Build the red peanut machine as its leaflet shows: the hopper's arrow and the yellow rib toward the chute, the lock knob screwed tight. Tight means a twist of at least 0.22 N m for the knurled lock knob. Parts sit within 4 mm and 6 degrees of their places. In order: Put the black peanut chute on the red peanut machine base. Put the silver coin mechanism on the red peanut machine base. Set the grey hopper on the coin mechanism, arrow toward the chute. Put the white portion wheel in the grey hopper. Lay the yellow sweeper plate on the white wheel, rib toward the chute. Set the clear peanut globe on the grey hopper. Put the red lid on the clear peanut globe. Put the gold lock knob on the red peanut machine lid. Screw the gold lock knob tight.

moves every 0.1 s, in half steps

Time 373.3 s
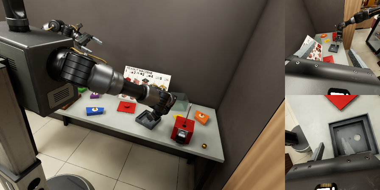C532 R531697481453582533558500581056e532606415 L436587524591531473464531412110e317591532

R500502500
hold
hold
hold
hold
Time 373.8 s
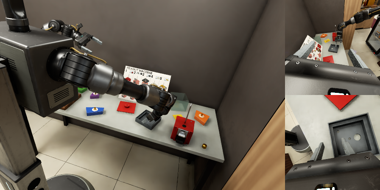C532 R531697481453582533558500581056e532606415 L436587524591531473464531412110e317591532

R496518504500500500485
R492534507
R489540508
R492534507
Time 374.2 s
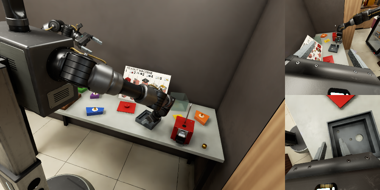C532 R530701482453582533558500581041e529609420 L436587524591531473464531412110e317591532

R493528505503500499500
R494522504
R497514501
hold
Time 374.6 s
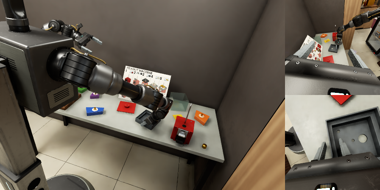C532 R529707483453582534558499581041e525612423 L436587524591531473464531412110e317591532

hold
hold
hold
R500498500498500499460
R500498500500500500460
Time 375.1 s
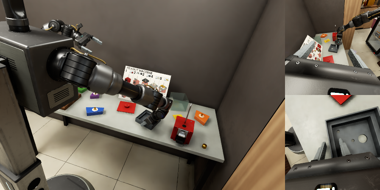C532 R529707483454582534558499581041e525612423 L436587524591531473464531412110e317591532

R500500500500500500460
R501500498500500500462
R500500500
hold
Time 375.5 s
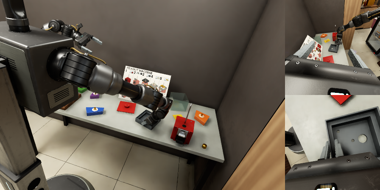C532 R529707483454582534558499581016e525612423 L436587524591531473464531412110e317591532

R500484500
R500456500
R500430504500502500500
R499418511502506501500
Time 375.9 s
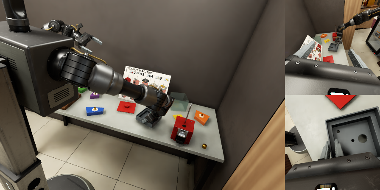C532 R529700484454582533559500581016e530608417 L436587525591531473463531412110e317591532

R491426522502514501500
R480444535502526501500
R464464531500534500500
R453480512502538501500e510518436
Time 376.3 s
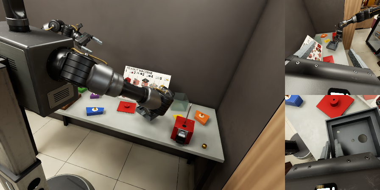C532 R525688489460582540571500570016e535607407 L436587524591531473463531412110e317591532

R450490493502540501500
R450496479502538501500
R453500474502538501500
R454502472502538501500
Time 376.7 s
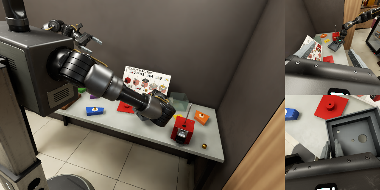C532 R515687487473582550588500547016e535611393 L436587524591531473463531412110e317591532

R459504470502538501500
R462506469502538501500
R463506466500538500500
R464506464500538500500
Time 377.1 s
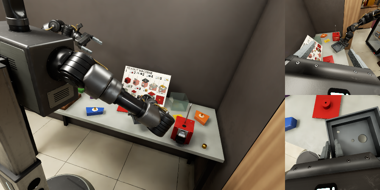C532 R508688481486582556597500524016e533616383 L436587524591531473463531412110e317591532

R469506464501538498500
R471506465501536498500
R475504469500530500500
R481504475500524500500
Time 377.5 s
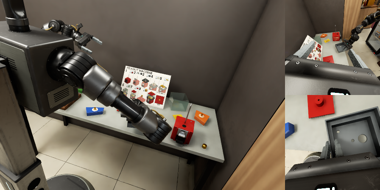C532 R501689473503582557600500495016e530620377 L436587524591531473463531412110e317591532

R488502483500516500500
hold
R498500499
R498500499501500498500
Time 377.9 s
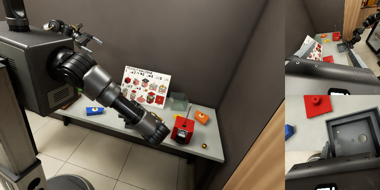C532 R500690471507582557599501487016e529621375 L436587524591531473464531412110e317591532

hold
hold
B501500499
B510500489
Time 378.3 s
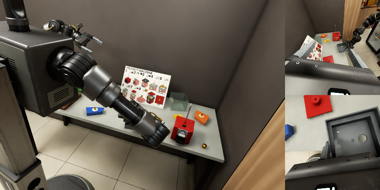C532 R500690471507582557599500487016e528622375 L436587524591531473463531412110e317591533

B524499471
R505502503 L508504506 B538498455
R511508505 B544498450
B543498453
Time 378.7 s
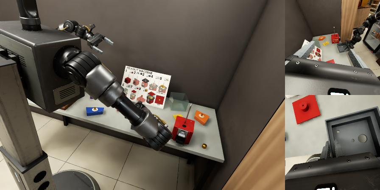C532 R515690469514582556597500476016e532622371 L458587530587531463453531417110e341591552

B531499464
B515500483
R487488491 L479490485
hold
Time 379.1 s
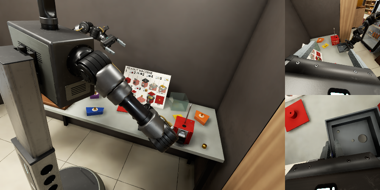C532 R525691469517582555595501469016e534621368 L473588534584532457448530420110e355591562

hold
hold
hold
hold
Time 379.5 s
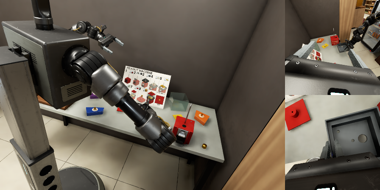C532 R524690468517582555595500469016e534622369 L471587533585531457448531420110e355591562

hold
hold
hold
R502500501 L502500501
